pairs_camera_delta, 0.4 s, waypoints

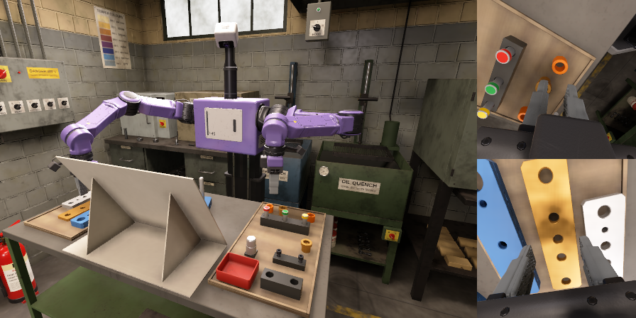R -545 125 908, 1 95 32, -91 -12 39, 60. L 120 100 850, 2 95 31, 7 -31 95, 24. Base. Camera 453, -1 -95 -30

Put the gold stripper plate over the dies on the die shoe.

R: position x=+1 y=+12 z=+4 rotation rx=-0.2 ry=+0.1 rz=-0.1 | L: position x=-11 y=+34 z=+15 rotation rx=-0.2 ry=-0.5 rz=+0.2 grip=+16 | base forward=+0 left=+0 turn_left=+0.0
